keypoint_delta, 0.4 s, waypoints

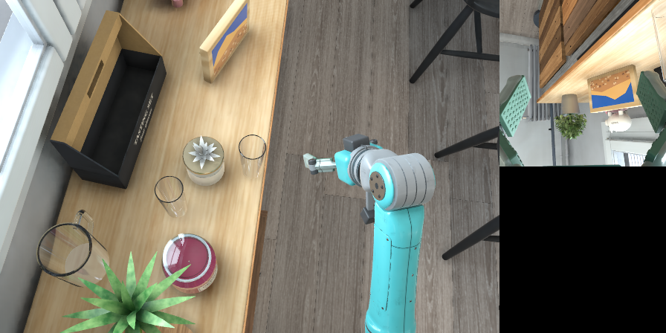R 165 829 382, -26 79 56, -94 -6 -35, 96. Camera 960, 1 92 39, 100 -1 0

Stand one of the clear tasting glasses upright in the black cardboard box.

R400497481466460541480472510
